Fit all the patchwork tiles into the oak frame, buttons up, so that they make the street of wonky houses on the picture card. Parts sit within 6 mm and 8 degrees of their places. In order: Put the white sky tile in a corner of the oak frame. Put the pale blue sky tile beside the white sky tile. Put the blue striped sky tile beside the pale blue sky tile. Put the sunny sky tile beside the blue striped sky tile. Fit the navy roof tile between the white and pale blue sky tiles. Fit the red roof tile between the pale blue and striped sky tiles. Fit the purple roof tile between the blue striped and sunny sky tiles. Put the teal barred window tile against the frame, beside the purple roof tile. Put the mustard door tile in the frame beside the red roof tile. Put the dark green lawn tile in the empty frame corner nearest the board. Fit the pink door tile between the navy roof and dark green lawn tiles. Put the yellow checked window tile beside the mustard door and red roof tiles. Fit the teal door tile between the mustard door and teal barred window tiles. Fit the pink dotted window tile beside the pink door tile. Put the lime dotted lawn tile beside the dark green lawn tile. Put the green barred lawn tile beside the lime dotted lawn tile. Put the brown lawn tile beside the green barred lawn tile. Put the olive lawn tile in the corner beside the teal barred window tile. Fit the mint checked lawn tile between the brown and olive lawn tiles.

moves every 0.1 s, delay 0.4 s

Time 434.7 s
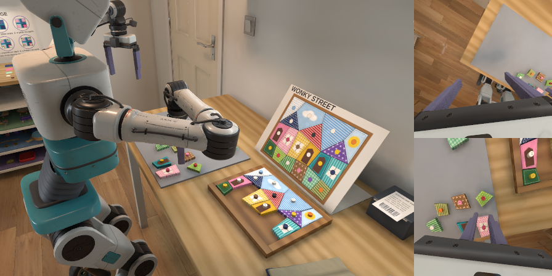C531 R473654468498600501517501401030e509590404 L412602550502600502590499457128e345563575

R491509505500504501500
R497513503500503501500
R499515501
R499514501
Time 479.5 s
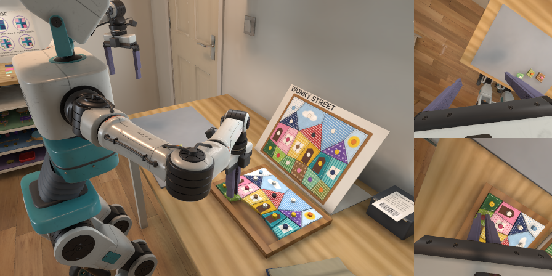C531 R519661425501600497558502581012e493585356 L412602550502600502590499457128e345563575

hold
hold
hold
hold
hold
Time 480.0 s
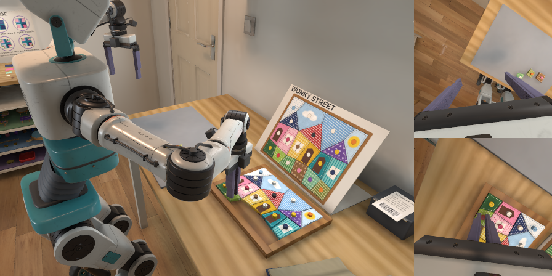C531 R519662425501600497558502581012e493585357 L412602550502600502590499457128e345563575

hold
hold
R500500500500500500518
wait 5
R500493500
R499486501
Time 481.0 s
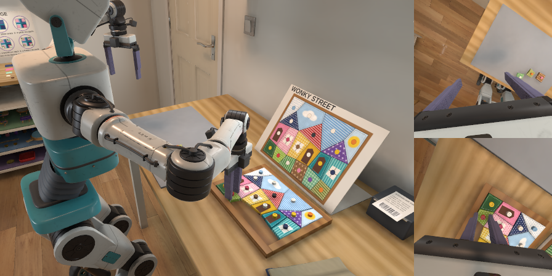C531 R519662425501600497558502581030e493585357 L412602550502600502590499457128e345563575

R497483503
R495485505
R490490511500499500500
R484494518
R477498527e512499516
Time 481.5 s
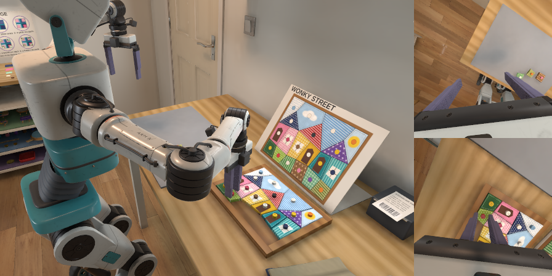C531 R518658425501600497558502581030e493584357 L412602550502600502590499457128e345563575

R472501534
R467501539
R463500542
R462499543500499500500
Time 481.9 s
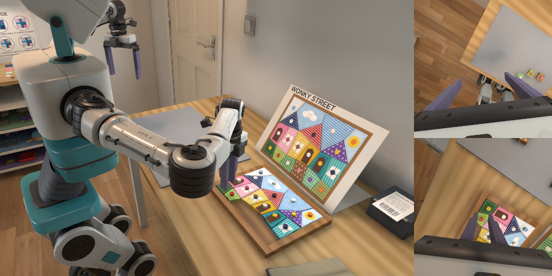C531 R514654430501600497558502582030e495585359 L412602550502600502590499457128e345563575

R462500543e517503548
R463501542
R464500541
R465499541
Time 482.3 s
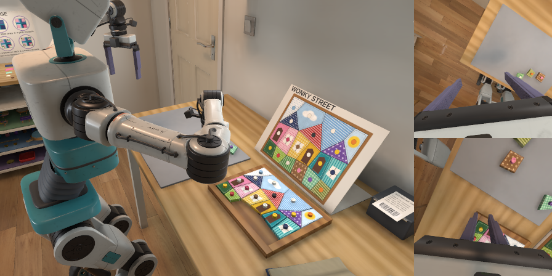C531 R498654449501600497557502582030e505587378 L412602550502600502590499457128e345563575

R466498540
R466499539501499501500
R466500538
R466501538
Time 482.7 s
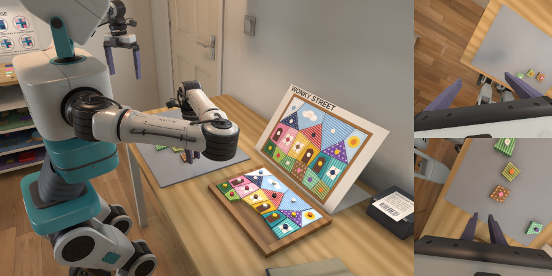C531 R483654465502600496557502582030e509588395 L412602550502600502590499457128e345564575

R466502539
R468502536
R471501531
R479502523501499500500
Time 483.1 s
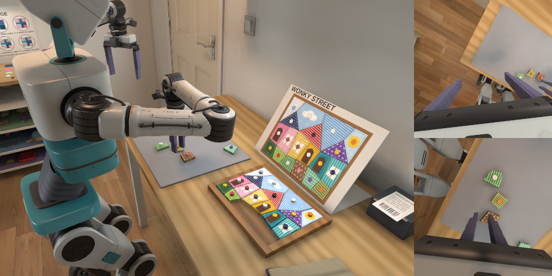C531 R468654482501600496556503583030e508590418 L412602550502600502590499457128e345564575

R486504515
R492508508
R496512504
R498514501
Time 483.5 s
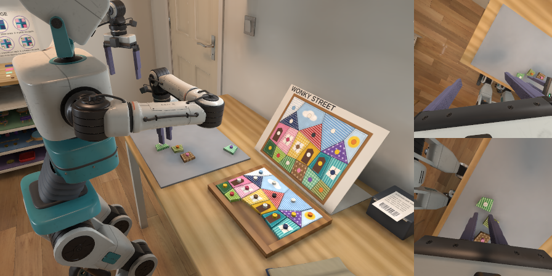C531 R454654497501600496556503583030e501591438 L412602550502600502590499457128e345564575

R499514500
R499511499
R500507499
R500504499
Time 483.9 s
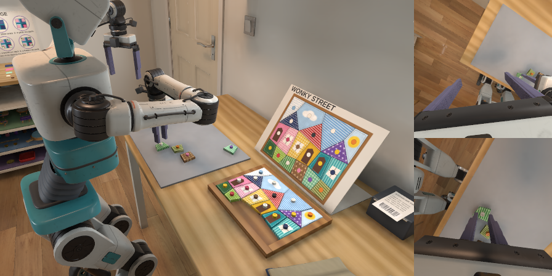C531 R449658502501600497556502583030e497593443 L412602550502600502590499457128e345564575

hold
hold
R499500500
hold
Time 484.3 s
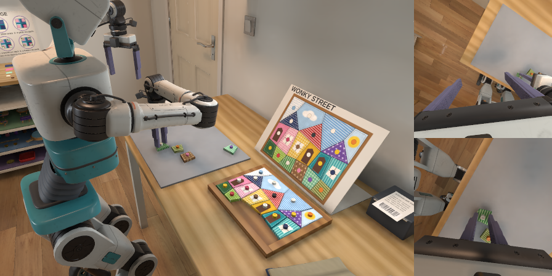C531 R449663502501600497556502583030e497595443 L412602550502600502590499457128e345564575

hold
R500500500500500500470
hold
hold
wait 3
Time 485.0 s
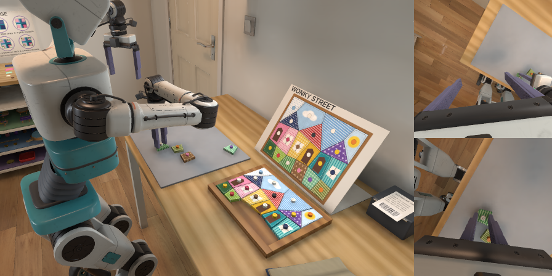C531 R449663502501600497555502583030e497595443 L412602550502600502590499457128e345564575

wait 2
R500493500
R500486499
R501482498500502500500
R504481497500504500500
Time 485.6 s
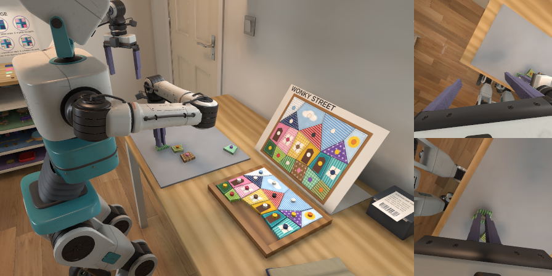C531 R449663502501600497555502583012e497595443 L412602550502600502590499457128e345564575

R508485492499507500500
R513490486499511500500
R519494478500515500500
R525497472500518500500
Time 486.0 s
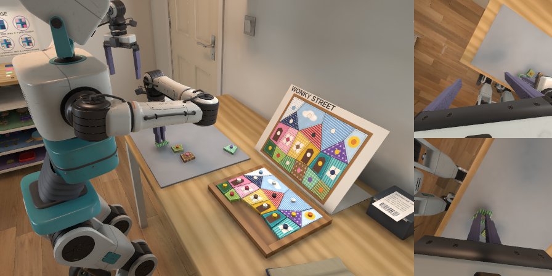C531 R449657501501600497557502582012e498593443 L412602550502600502590499457128e345564575

R528499466500518500500
R530500462499518500500e514496453
R531500461499518500500
R531499463499518500500
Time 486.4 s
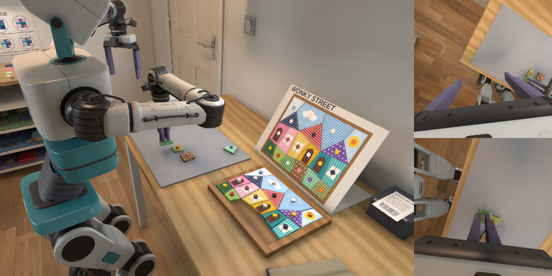C531 R456653494500600497572502570012e502591436 L412602550502600502590499457128e345564575

R533500463499518500500
R534500464499518500500
R534500464499518500500
R533500464499518500500
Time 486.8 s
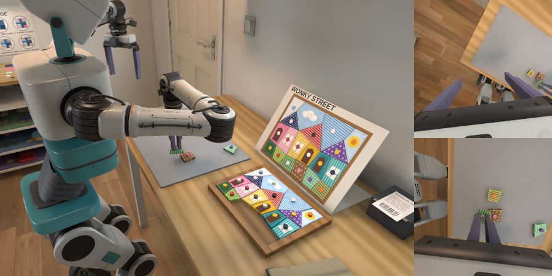C531 R470652479499600497588502547012e508590415 L412602550502600502590499457128e345564575

R532500464499519499500
R531498463500519499500
R532498463500518499500
R533498463499518500500
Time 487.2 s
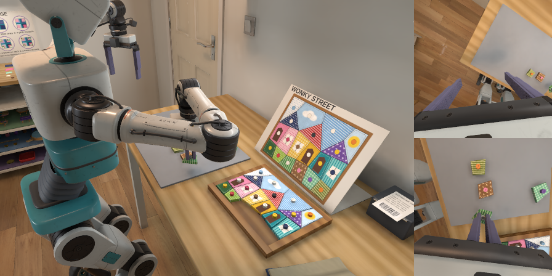C531 R485652463498600497598503521012e508589393 L412602550502600502590499457128e345564575

R533498463499518500500
R532498461500518500500
R532500461500518500500
R531502462499518499500
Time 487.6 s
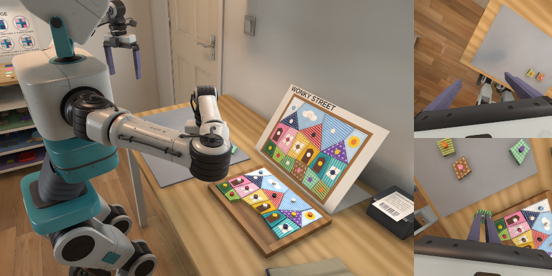C531 R499652448498600498600502493012e503587373 L412602550502600502590499457128e345564575

R528505466499518499500
R524506470500518499500
R518506477500516500500
R513504484500513500500
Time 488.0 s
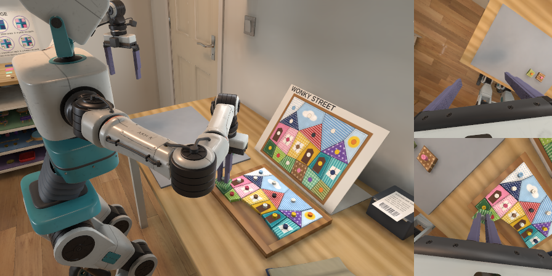C531 R516652430497600498593503462012e493584356 L412602550502600502590499457128e345564575

R509503490499509499500
R505503494499506499500
R502505497
R501506500
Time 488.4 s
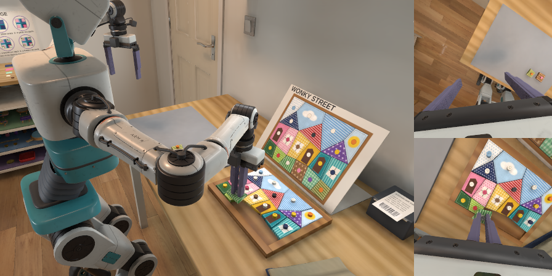C531 R525654419496600500581503441012e489583351 L412602550502600502590499457128e345564575

R500505501
R499504501
R499503500
R500503500
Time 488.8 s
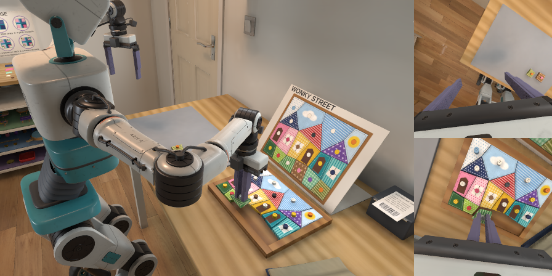C531 R527656418497600499577502437012e489583351 L412602550502600502590499457128e345564575

R500502500
R500501500
hold
hold
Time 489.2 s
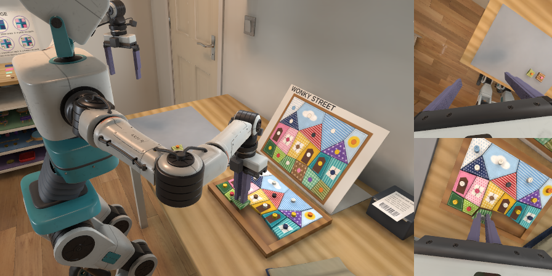C531 R526657418497600499578502437012e489584351 L412602550502600502590499457128e345564575

hold
hold
R500500500
hold
hold
R500502500
R500504500
R500503501
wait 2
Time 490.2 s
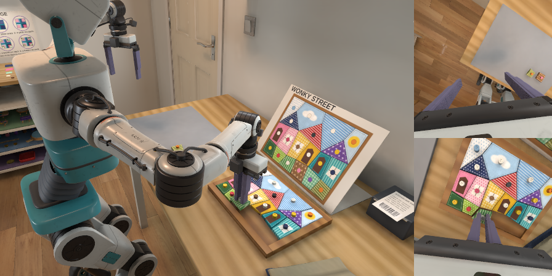C531 R526658418497600499578502437012e489584351 L412602550502600502590499457128e345564575

R500501500
hold
hold
hold
hold
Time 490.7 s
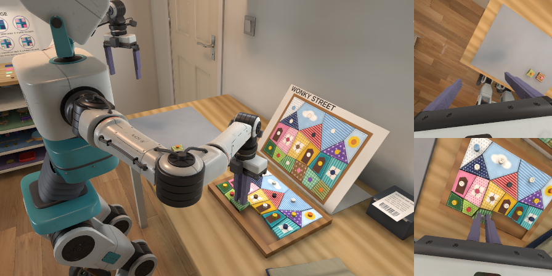C531 R526659418497600499578502437012e489584351 L412602550502600502590499457128e345564575

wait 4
R500500501500501500500
R501500501
R501501501
hold
R500501500
R500502500
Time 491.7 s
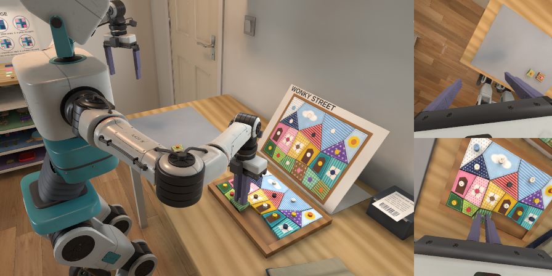C531 R526659418497600499577502436012e489584352 L412602550502600502590499457128e345564575

hold
R500502499
R499502499
R499502500
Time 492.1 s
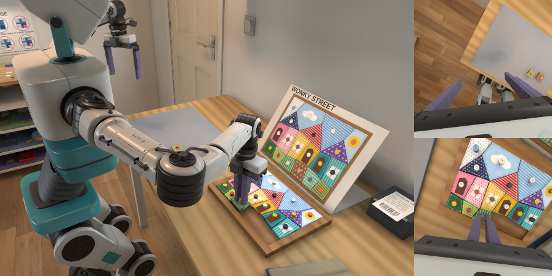C531 R527659419497600499577502436012e489584352 L412602550502600502590499457128e345564575

R500502501
R500502501
hold
R500501501
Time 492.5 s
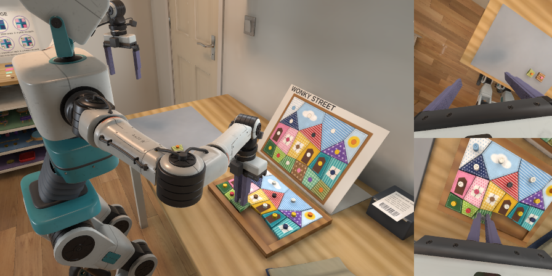C531 R526660418497600499577502436012e489584352 L412602550502600502590499457128e345564575

R500501501
R500501500
R500501500
hold
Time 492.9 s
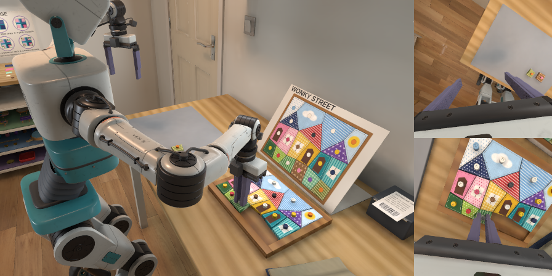C531 R526661419497600499577501436012e489584352 L412602550502600502590499457128e345564575

hold
hold
R501500500
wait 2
R500500500
R500500500500500500518
hold
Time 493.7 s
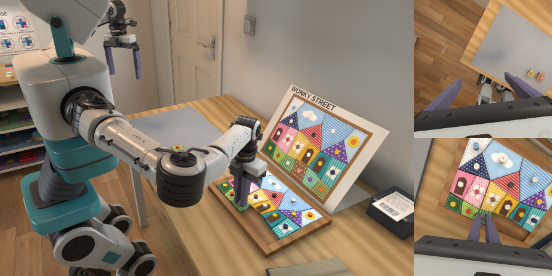C531 R527661419497600499577502436012e490585352 L412602550502600502590499457128e345564575

hold
hold
hold
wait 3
R500493500
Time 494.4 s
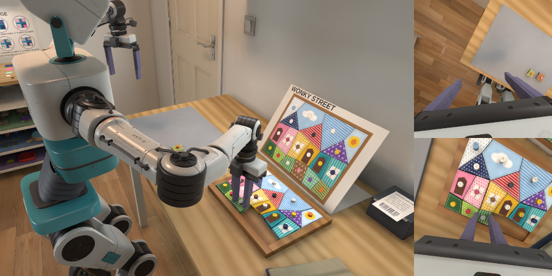C531 R527661419497600499577502436030e490585352 L412602550502600502590499457128e345564575

R499486500
R498484502
R497486505
R492490512
R487493519
R482496526e511500512
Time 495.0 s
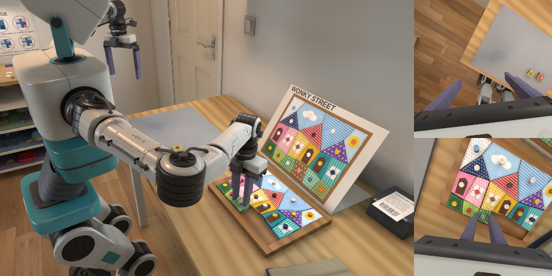C531 R526658419497600499577502436030e489584352 L412602550502600502590499457128e345564575

R478499532e514500517
R475500537
R473500539
R473501540
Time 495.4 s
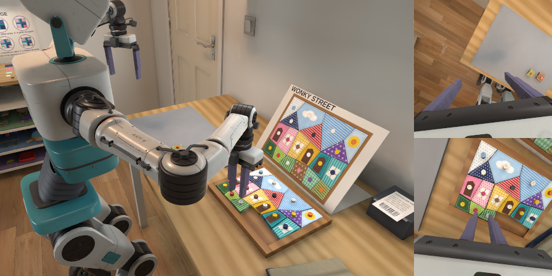C531 R523654424497600499577502436030e491584354 L412602550502600502590499457128e345564575

R473501541501499500500
R473501541
R473502541
R473501541
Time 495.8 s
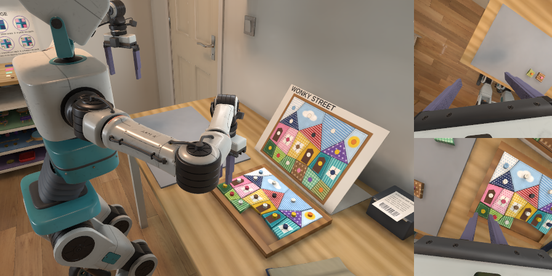C531 R512653439497600498577501436030e498585363 L412602550502600502590499457128e345564575

R473500541e511502544
R472500541
R472501540
R476501536
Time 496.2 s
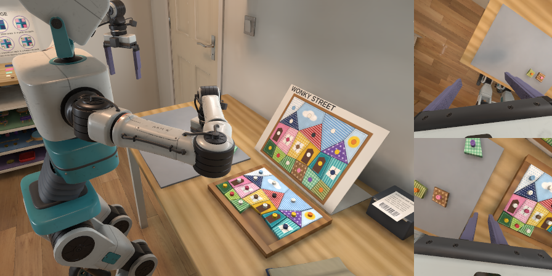C531 R500654457497600499578501437030e505588380 L412602550502600502590499457128e345564575

R481500530500499500500
R486500522
R490503515
R495508508
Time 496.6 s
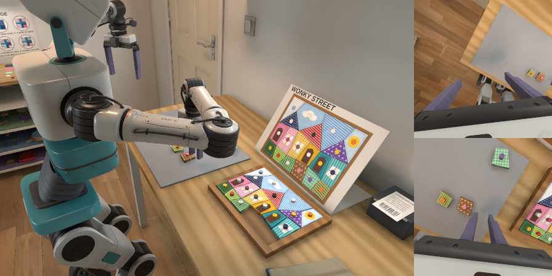C531 R488654475497600499577501437030e509590401 L412602550502600502590499457128e345564575

R498512504501500501500
R499514502
R500515500
R499511500
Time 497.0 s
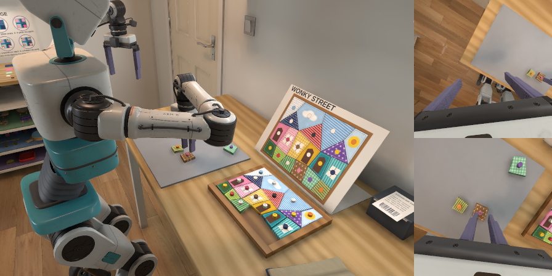C531 R481655485497600498578501437030e508591413 L412602550502600502590499457128e345564575

R499507500
R499504500
R499502500
hold
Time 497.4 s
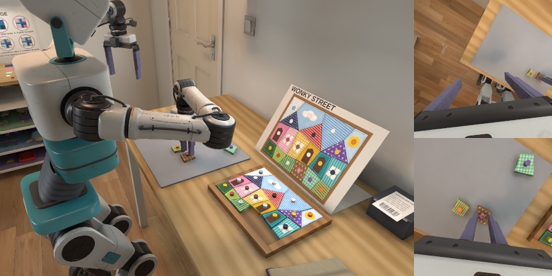C531 R480661486496600499578502437030e508594414 L412602550502600502590499457128e345564575

hold
hold
R500501500
hold
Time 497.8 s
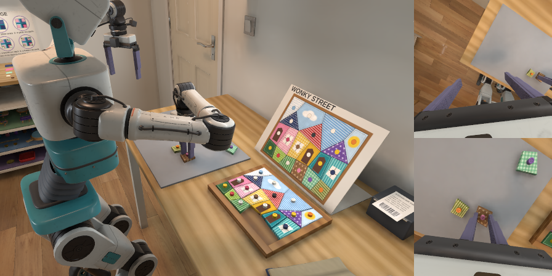C531 R480663486497600499578502437030e507595414 L412602550502600502590499457128e345564575

hold
hold
R499500500500500500470
hold
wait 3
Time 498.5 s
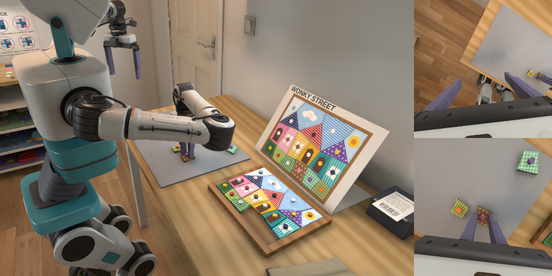C531 R480663486497600499578502437030e507595414 L412602550502600502590499457128e345564575

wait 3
R500492500
R500484499
R501480498
R503481496
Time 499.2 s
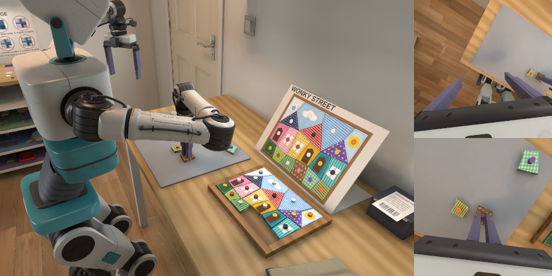C531 R480663486497600499578502437013e507596414 L412602550502600502590499457128e345564575

R507485490500499500500
R511489484
R517494476500499500500
R522498468
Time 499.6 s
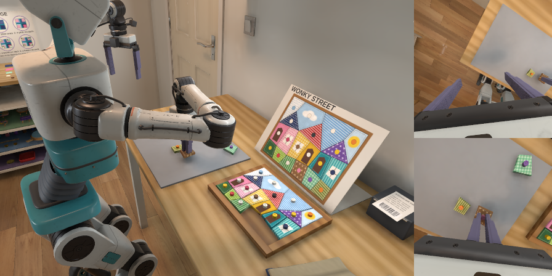C531 R480655485497600499578502437013e508592413 L412602550502600502590499457128e345564575

R525500462499499500500
R526501459499498500500e495493454
R527500459
R527499459500499500500
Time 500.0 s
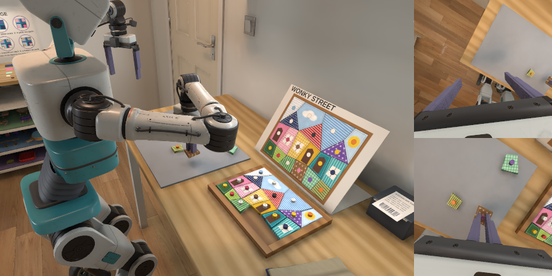C531 R487652475497600500579502439013e509590400 L412602550502600502590499457128e345564575

R526500459
R526500459499499500500
R528500459499498500500
R529501459
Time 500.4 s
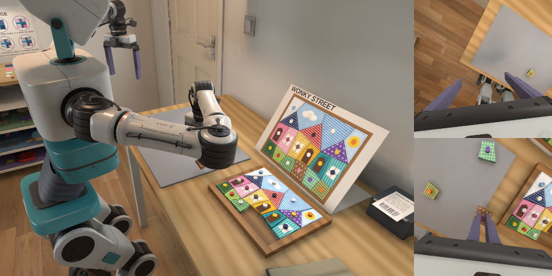C531 R498652460497600500580502440013e507588385 L412602550502600502590499457128e345564575

R529500459499499500500
R529498460499499499500
R529499460500498499500
R529501460
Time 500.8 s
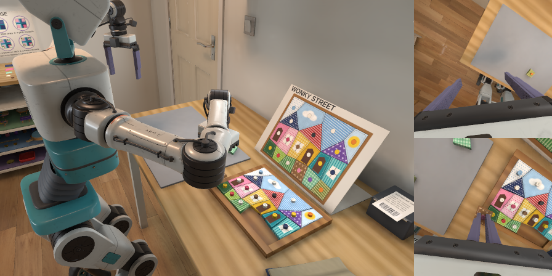C531 R511652439496600499582503442013e498586363 L412602550502600502590499457128e345564575

R525503463500499500500
R520504467499499500500
R516504474499499499500
R512504481500499499500
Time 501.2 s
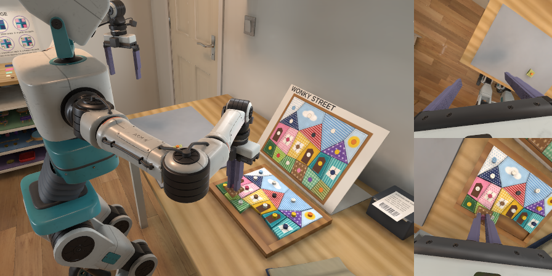C531 R523652424497600499583502444013e492584354 L412602550502600502590499457128e345564575

R507504488
R503505493
R501505497
R500504499
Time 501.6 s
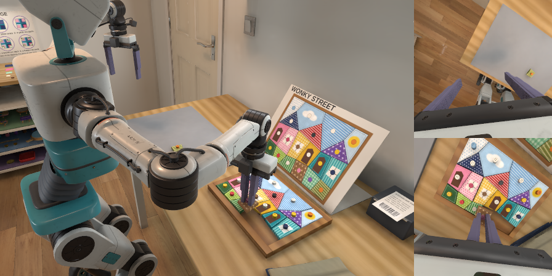C531 R531654411497600499584502445013e487583349 L412602550502600502590499457128e345564575

R500504500
R501504500
R501504501
R501503501
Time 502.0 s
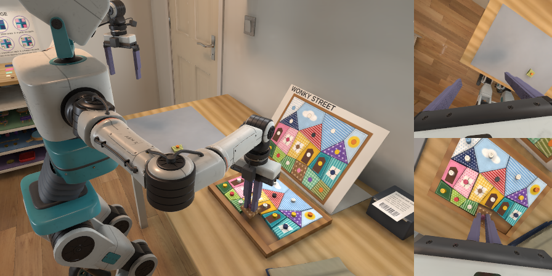C531 R532656408497600499584502446013e485583348 L412602550502600502590499457128e345564575

hold
R500501500
R500501500
hold
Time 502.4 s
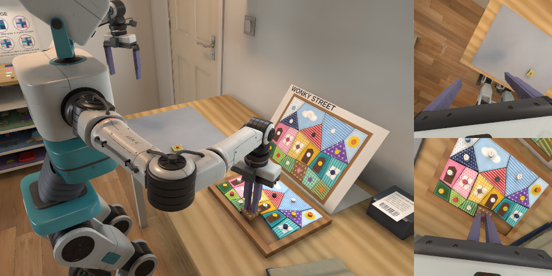C531 R533657408497600499584502445013e486583348 L412602550502600502590499457128e345564575

hold
hold
hold
hold
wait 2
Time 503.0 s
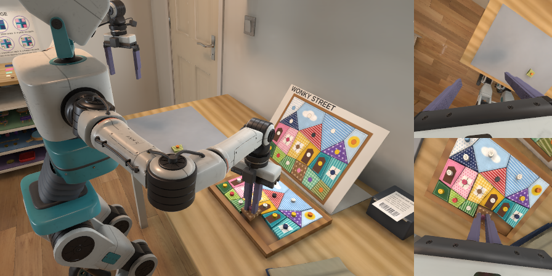C531 R533658408497600499584502445013e486583348 L412602550502600502590499457128e345564575

R500502500
R499503500
R499503500
hold
hold
R501500500
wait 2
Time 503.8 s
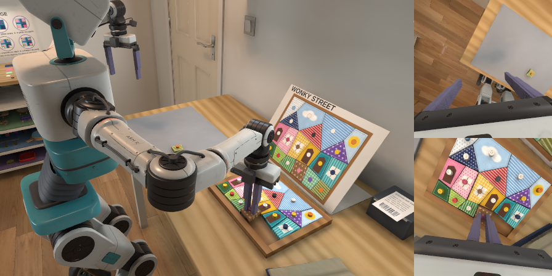C531 R533659408497600499584502446013e486583348 L412602550502600502590499457128e345564575

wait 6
R500501500
hold
R500501499
R500501499
R501502499
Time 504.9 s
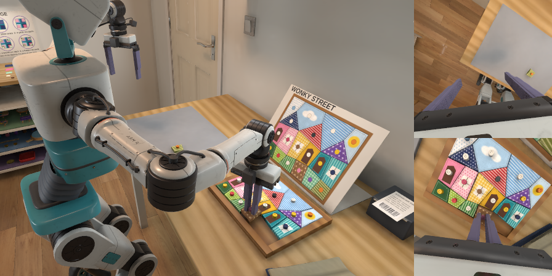C531 R533659408497600499584502445013e486583348 L412602550502600502590499457128e345564575

hold
R500501500
R499501500
R499502500
